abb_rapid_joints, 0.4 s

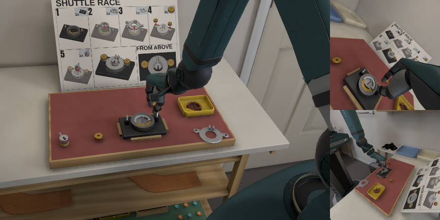R joints 4 41 123 -28 2, 581 -20 109, 13 1 -99, 99 -9 12, 5, tips 15 32 124, 16 61 125, 6 43 74. Torso joints 716. Base. Camera -46 398 689, 63 -47 -62, -53 -84 9
MoveAbsJ [4.0,40.8,123.4,-28.4,1.5], vmax, fine, tool0;
g_MoveTo 5.1;
Set_thumb [14.8,32.3,123.9];
Set_index [15.7,61.3,125.3];
Set_middle [6.5,43.4,73.8];
Set_torso [716.2];
Set_base [0.0,0.0,0.0];

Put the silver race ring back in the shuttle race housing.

MoveAbsJ [11.9,39.6,130.7,-35.2,8.5], vmax, fine, tool0;
g_MoveTo 53.0;
Set_thumb [15.2,-0.3,124.2];
Set_index [15.1,93.2,125.4];
Set_middle [6.4,43.9,73.3];
Set_base [0.1,0.0,0.0];
